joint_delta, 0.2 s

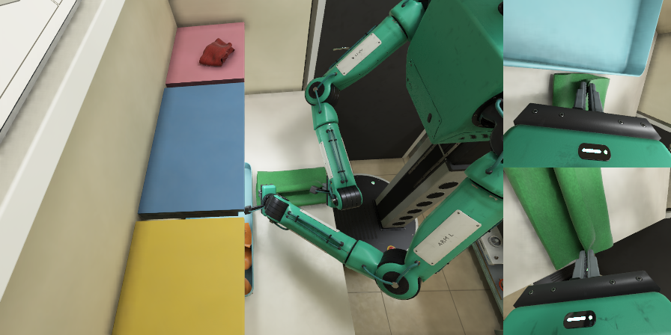R joints 51 -11 -108 77 52 -111 100, 351 73 55, 11 -58 -80, -4 -81 58, 3. L joints 30 29 -53 82 66 -45 30, 610 89 54, 27 -61 -74, -4 -78 63, 6. Torso joints 827. Base. Camera 581 527 1027, 6 -50 -86, -100 2 -8

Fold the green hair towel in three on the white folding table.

R503495491492506512506497 L498500501495505503491502 B500500500
